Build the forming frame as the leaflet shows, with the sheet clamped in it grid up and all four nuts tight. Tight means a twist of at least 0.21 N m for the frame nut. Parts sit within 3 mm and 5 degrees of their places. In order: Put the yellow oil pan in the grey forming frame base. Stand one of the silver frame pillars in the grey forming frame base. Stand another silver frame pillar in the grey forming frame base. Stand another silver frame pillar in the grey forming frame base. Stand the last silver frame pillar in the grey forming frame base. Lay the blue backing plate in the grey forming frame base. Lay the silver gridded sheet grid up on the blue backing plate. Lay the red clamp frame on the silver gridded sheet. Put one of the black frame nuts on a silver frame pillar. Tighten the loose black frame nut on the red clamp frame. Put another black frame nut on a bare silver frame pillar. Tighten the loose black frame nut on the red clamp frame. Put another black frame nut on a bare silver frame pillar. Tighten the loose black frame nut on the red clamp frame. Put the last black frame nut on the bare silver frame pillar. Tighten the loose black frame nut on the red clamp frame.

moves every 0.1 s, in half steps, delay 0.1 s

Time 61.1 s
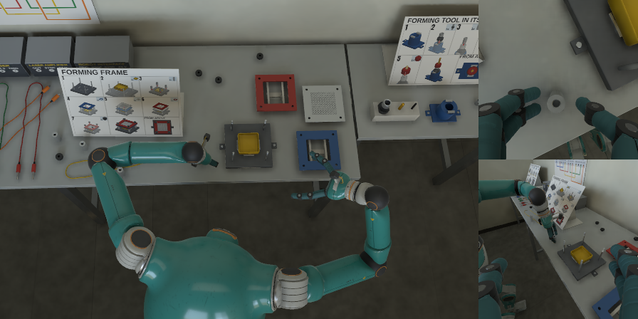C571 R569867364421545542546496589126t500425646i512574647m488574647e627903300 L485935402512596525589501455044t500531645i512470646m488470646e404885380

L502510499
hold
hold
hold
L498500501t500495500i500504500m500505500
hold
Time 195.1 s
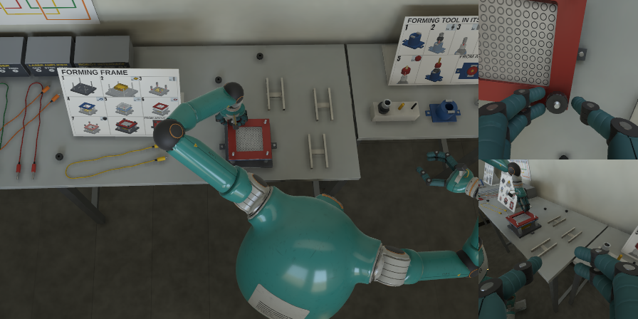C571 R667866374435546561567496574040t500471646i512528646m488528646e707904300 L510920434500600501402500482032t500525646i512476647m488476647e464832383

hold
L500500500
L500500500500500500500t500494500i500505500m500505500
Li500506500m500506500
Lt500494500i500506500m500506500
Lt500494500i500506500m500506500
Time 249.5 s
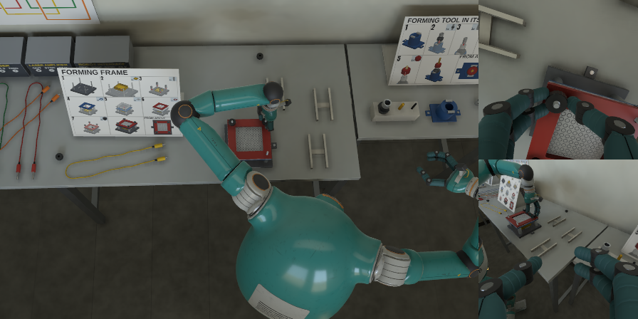C571 R667866374435546561567496574040t500471646i512528646m488528646e707904300 L542921435499600500529501404021t500519646i512480647m488482647e473860411

Lt500485494i500512496m500510496
Lt500481492i500515495m500513495
L501500502m500513495
L501500504t500482492i500514495m500514495
L501498507500502500500
L502498509t500480491i500516494m500515494
L504500510500510500500t500477489i500517493m500516493
L504498507502524499500t500474487i500518493m500518492
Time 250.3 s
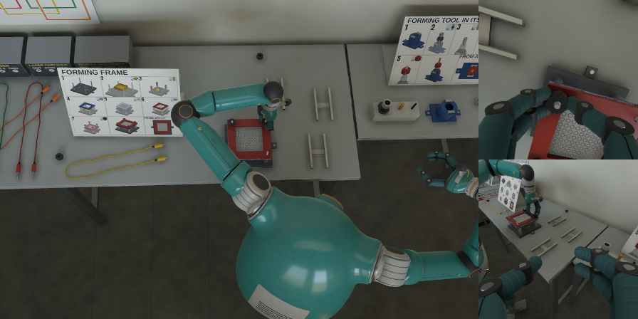C571 R667866374435546561567496574040t500471646i512528646m488528646e707904300 L543921435499600500527500404017t500518645i512484646m488484646e473860412

L504498507502534499500m500517493
L504498507502540499500i500517494
L504498507502542499500i500516494
L504498505502542499500e501494502
L504500505502544499500
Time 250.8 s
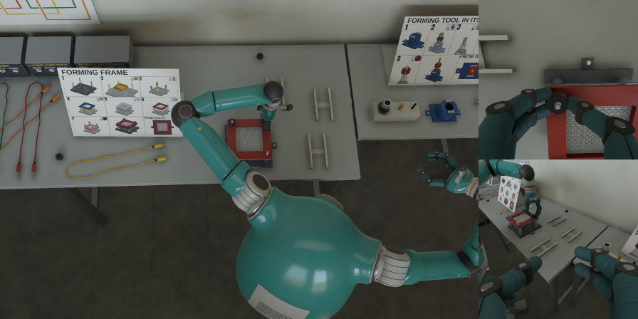C571 R667866374435546561567496574040t500471646i512528646m488528646e707904300 L543921435499600500494500400017t500519645i512484646m488485646e473861412

L504500505502546499500
L508498503502536499500
Li500519492m500513494
L510498502500506497500
hold
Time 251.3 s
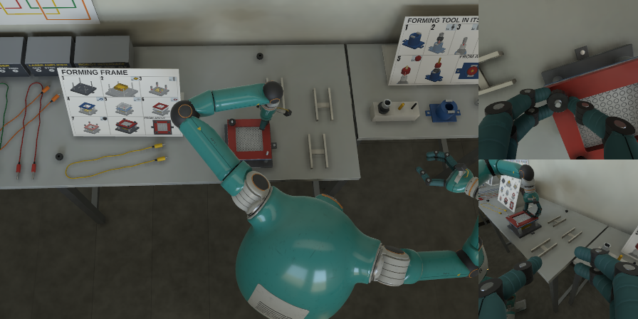C571 R667866374435546561567496574040t500471646i512528646m488528646e707904300 L542921435498600501468500405016t500519645i512483646m488487645e473860412

hold
Lt500486495i500510497m500506498
Lt500499500i500501500m500501500
Lt500501500i500499500m500499500
L508500501500502500500t500502499i500497500m500498499
Lt500502499i500495500m500497499
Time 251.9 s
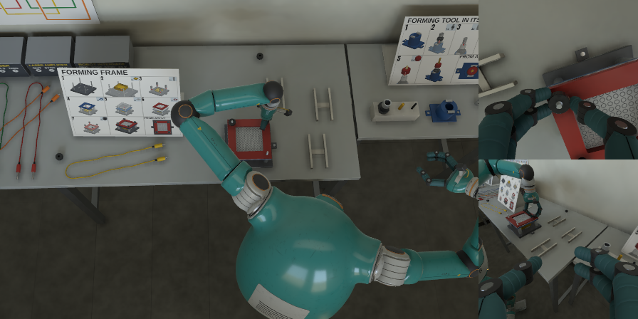C571 R667866374435546561567496574040t500471646i512528646m488528646e707904300 L543921435499600501467500405021t500522646i512483646m488485646e473860411

Lt500506499i500491500m500491500
Lt500513499i500487500m500481500
Li500489500m500485501
Lt500506500
hold
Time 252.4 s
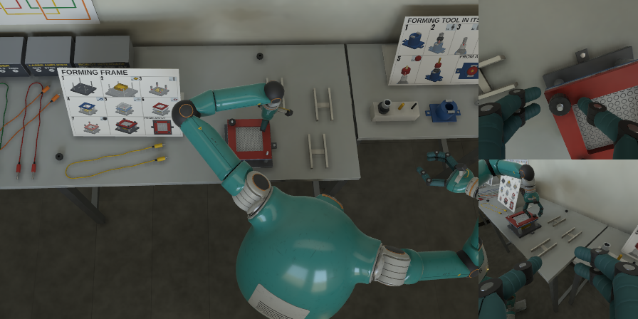C571 R667866374435546561567496574040t500471646i512528646m488528646e707904300 L543921435499600500467500406049t500535645i512469647m488468646e473860412

hold
Lt500499500i500499500
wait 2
L500486500
L500464500
L503450519500496500500
L511446549500490500500
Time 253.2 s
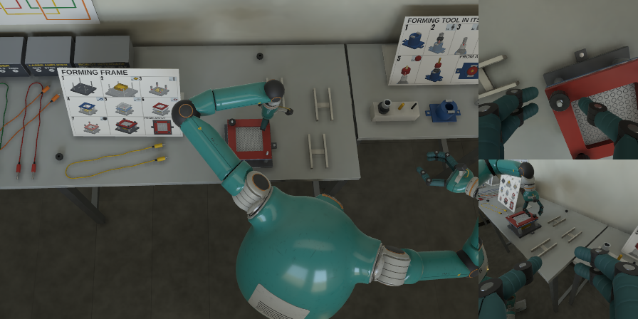C571 R667866374435546561567496574040t500471646i512528646m488528646e707904300 L543918435499600501467500406050t500534645i512467646m488467646e473859412

L519464576500484500500
L522494592500480500500
L523516597501480502500
L523526597501480502500
L523532597503480500500
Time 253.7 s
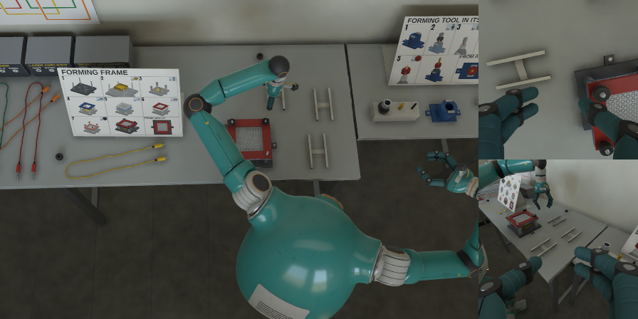C571 R667867374435546561567496574040t500471646i512528646m488528646e707904300 L548912456499600500481500402050t500534645i512467646m488467646e484864421

L523536594503480500500
L522542587503480500500
L517550575503484500500
L513546558503488500500
L509532537503492500500
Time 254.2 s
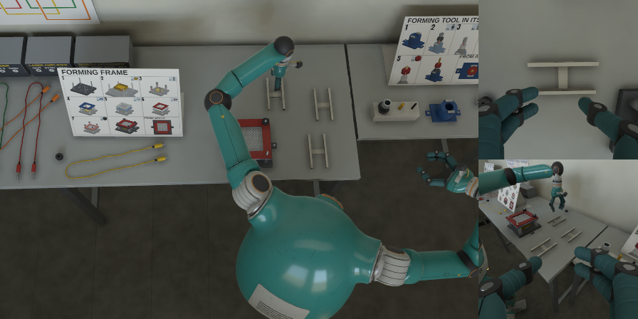C571 R667867374435546561567496574040t500471646i512528646m488528646e707904300 L553922479498600500499500400050t500534645i512467646m488467646e500873429

L504518520
hold
hold
hold
B501502500
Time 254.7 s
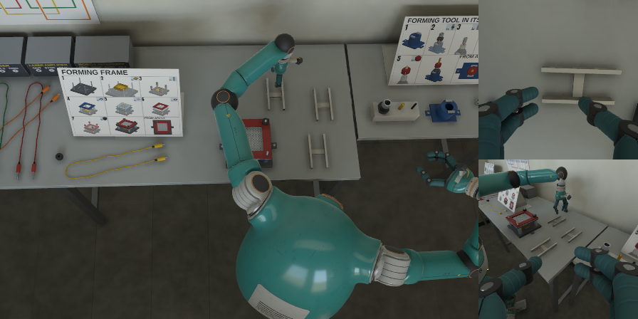C571 R667866374435546561567496574040t500471646i512528646m488528646e707904300 L554927485498600501503501400050t500534645i512467646m488467646e504875430

B502507500
B504515500
B507522499
B509527499
B510530499
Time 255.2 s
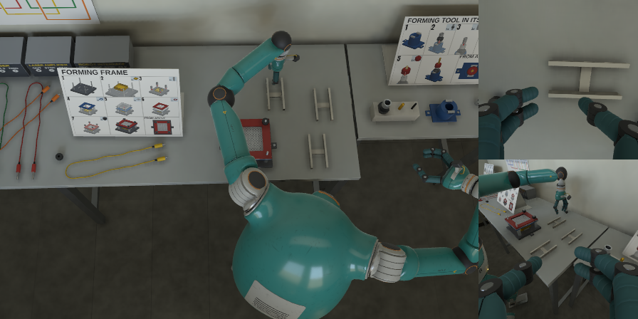C571 R663866378435545561567496574040t500471646i512528646m488528646e703904304 L550926489498600501503501400050t500534645i512467646m488467646e500875435

B510531499
B509531498
B508528499
B507522499
B505515499
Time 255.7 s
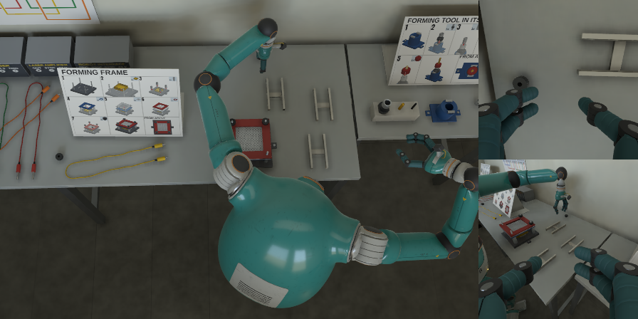C571 R651866390435546561567496574040t500471646i512528646m488528646e690904316 L538927502498600501502501400050t500534645i512467646m488467646e488875447

B502507500
L503498497
hold
hold
hold
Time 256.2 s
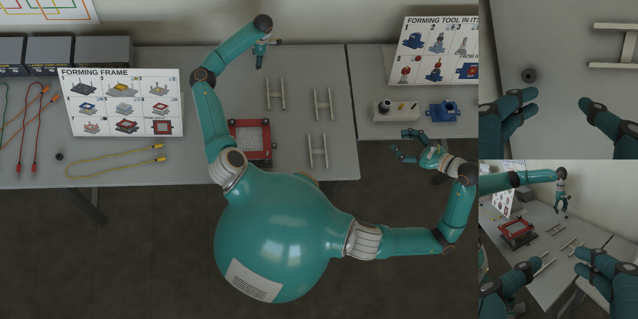C571 R648866393435546561567496574040t500471646i512528646m488528646e687904319 L535927504498600501502501400050t500534645i512467646m488467646e486875450

hold
hold
hold
L507506520500496500500
L514514544500492500500
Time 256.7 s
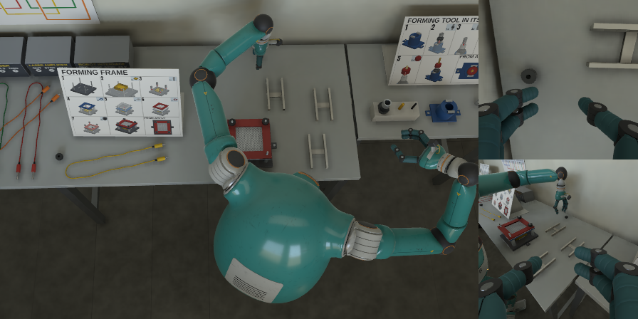C571 R648866393435546561567496574040t500471646i512528646m488528646e687904319 L535927505498600501502501400050t500534645i512467646m488467646e486875450

L521522558499488498500
L521528561502488499500
L513528539
L503524513
L498514501
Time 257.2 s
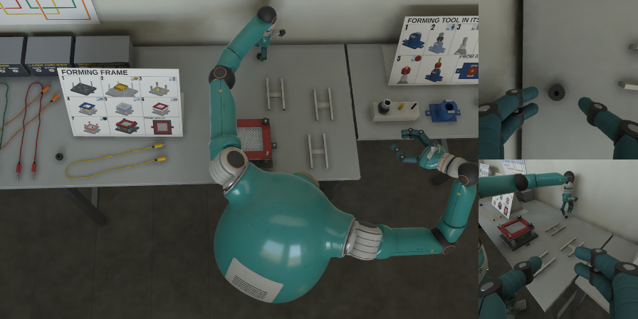C571 R648867393435546561568497574040t500471646i512528646m488528646e687904319 L539933518499600501510501401050t500534645i512467646m488467646e502877453

L500506500500498500500
hold
hold
L500500500
hold
L500506500
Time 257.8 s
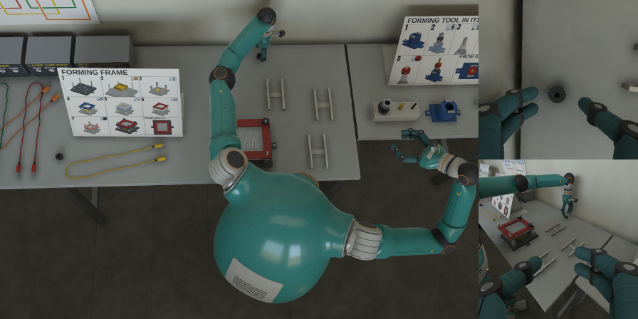C571 R648866393435546561567496574040t500471646i512528646m488528646e687904319 L539934518499600501511501401050t500534645i512467646m488467646e502878453

L499514498
L499522498
L497526500
L499526498
L500522500
